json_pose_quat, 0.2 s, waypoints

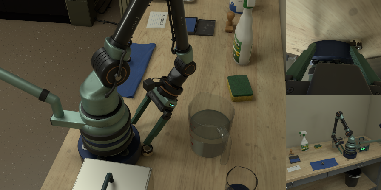R 63 -78 34, -39 48 -78, -78 -62 1, 80. Camera -598 -287 825, 70 21 -69, 22 -97 -7
{"arm": {"position": [0.063, -0.078, 0.034], "rotation": [0.141, -0.850, 0.411, 0.298], "gripper": 0.080}}

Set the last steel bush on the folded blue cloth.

{"arm": {"position": [0.063, -0.078, 0.032], "rotation": [0.143, -0.853, 0.404, 0.297]}}
